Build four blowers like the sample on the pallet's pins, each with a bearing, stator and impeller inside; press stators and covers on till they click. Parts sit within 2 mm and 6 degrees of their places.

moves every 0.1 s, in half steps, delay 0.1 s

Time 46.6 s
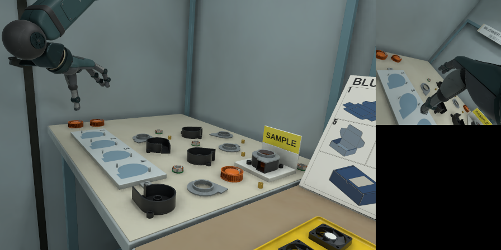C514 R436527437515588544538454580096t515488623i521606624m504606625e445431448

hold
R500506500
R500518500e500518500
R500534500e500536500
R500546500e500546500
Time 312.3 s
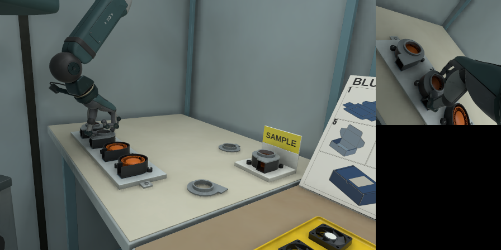C514 R440560449501600501560498580033t515514607i515580609m506544574e456435463

R501512502t500500502
Rt500499502i500498501
hold
R501510502
R501498502
R507482503t500499502i500498501
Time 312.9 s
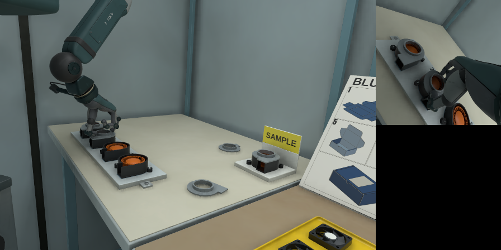C514 R440560449501600501560499580033t516514608i515580609m506544574e456435463

R528462505502508499500i500500501
R556452506502516499500i500501500
R580468509500522500500t500501499
R596488510500524500500
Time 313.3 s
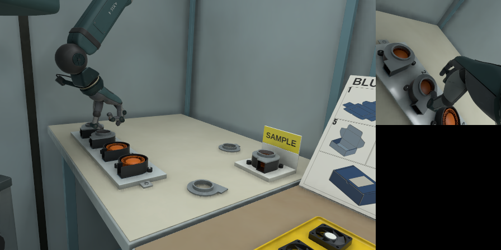C514 R447553450502600501565498576033t515513610i515579610m506544574e460425459

R603496510500524500500
R605498509500522500500
R605500509499518498500
R605500509499516498500
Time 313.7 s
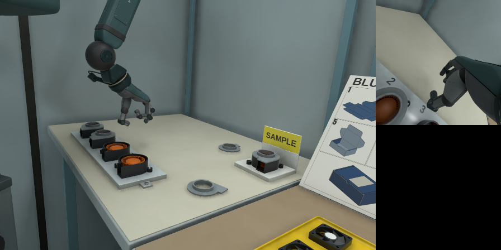C514 R468552453501600501577498563033t516514609i515580610m506544574e468416448

R605498509500516500500
R605498509500514500500
R605500509499512498500
R605500509499510498500
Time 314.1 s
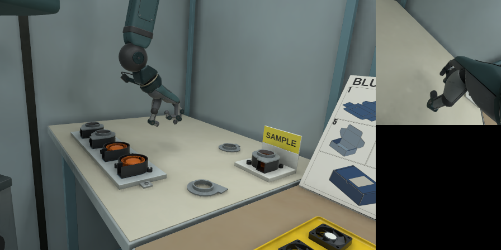C514 R491552455501600501584498554033t516514609i515580610m506544574e473412440

R602500508500510500500
R602498508500510500500
R602498508502510499500
R603502510500508497500
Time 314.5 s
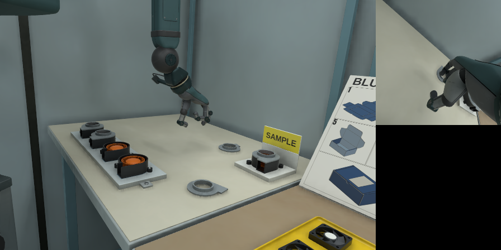C514 R513552458501600501588499547033t516514609i515580610m506544574e477413434

R600510509499506498500
R592520508500506500500
R568538505
R541552502500502497500
